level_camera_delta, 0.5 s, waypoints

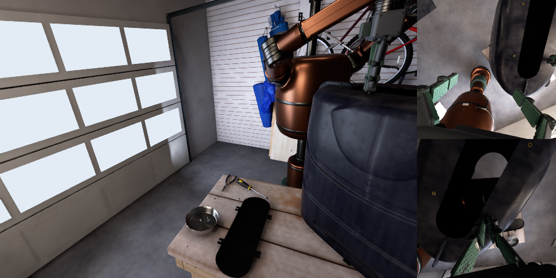R 471 122 614, -1 100 1, -43 1 -90, 10. L 696 -15 783, 0 100 0, -98 0 -19, 138. Camera 1656, -4 38 92, 100 10 0

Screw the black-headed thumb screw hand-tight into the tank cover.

R500499500500564500490 L500500500
